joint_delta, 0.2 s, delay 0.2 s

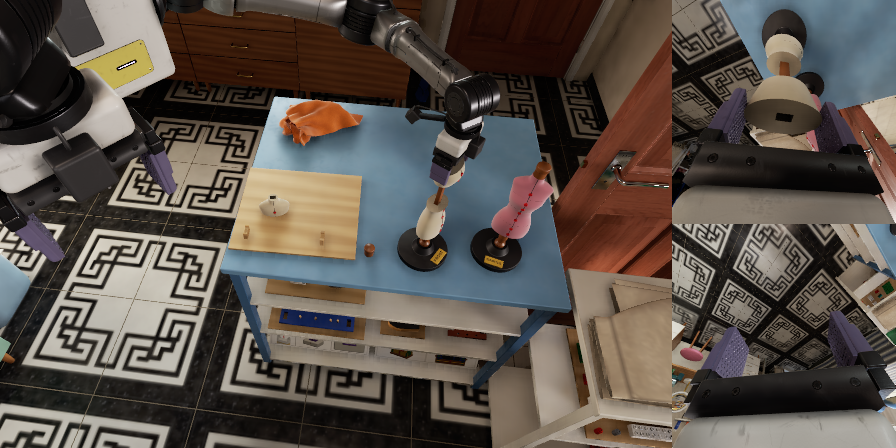R joints 113 20 -80 63 103 -115 48, 587 -136 729, 0 0 -100, 0 100 0, 94. L joints 66 53 -64 71 75 -91 23, 594 465 346, 0 0 -100, -14 99 0, 79. Torso joints 590. Base. Camera 891 -149 1029, -42 40 -82, 68 73 1

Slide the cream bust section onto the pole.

R500500500501500500500500 L485496499495493518498496 B500500500
